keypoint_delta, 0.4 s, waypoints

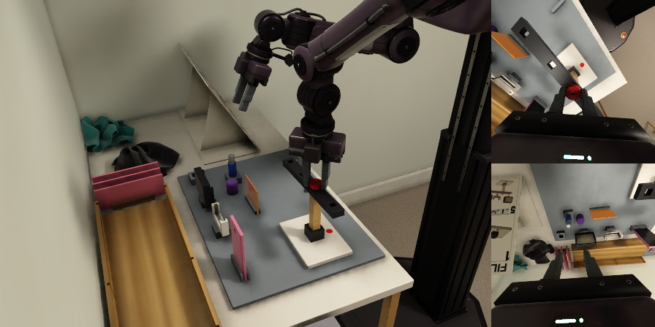R -42 509 1040, -40 91 -15, 34 0 -94, 40. L 124 586 781, 1 100 -2, 92 -1 -39, 28. Base. Camera 777, -3 56 83, 100 6 0

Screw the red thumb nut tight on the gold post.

R500500500 L499500500467500502537500499 B500500500
